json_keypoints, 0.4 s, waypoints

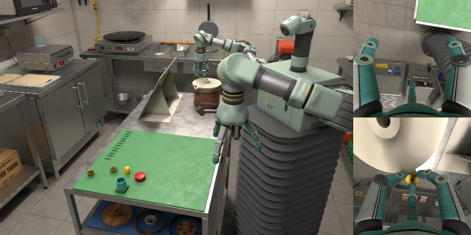R 85 -738 161, 0 0 -100, 56 -83 0, 23, tips 0 -19 146, 17 9 146, -17 10 146. L 490 235 303, 0 0 -100, 0 -100 0, 142, tips 0 82 147, 71 -41 147, -71 -41 147. Base. Camera 905 842 779, -33 -82 -46, -92 39 -3
{"right": {"points": [84.5, -738.0, 280.8, 73.1, -720.4, 160.7, 97.0, -756.2, 160.8], "thumb": [0.0, -19.2, 146.4], "index": [17.0, 9.4, 146.3], "middle": [-17.0, 10.3, 146.0]}, "left": {"points": [490.4, 235.3, 422.7, 490.3, 154.2, 302.7, 490.4, 316.3, 302.7], "thumb": [0.0, 82.0, 146.6], "index": [71.1, -41.1, 146.5], "middle": [-71.1, -41.1, 146.5]}, "base": [0.0, 0.0, 0.000]}

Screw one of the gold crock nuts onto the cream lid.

{"right": {"points": [84.7, -739.1, 281.3, 64.6, -727.2, 161.3, 105.4, -750.7, 161.4], "thumb": [0.0, -22.0, 146.7], "index": [19.3, 10.6, 146.5], "middle": [-19.5, 11.0, 146.1]}, "left": {"points": [490.2, 235.4, 422.8, 490.3, 154.3, 302.8, 490.4, 316.4, 302.7]}}
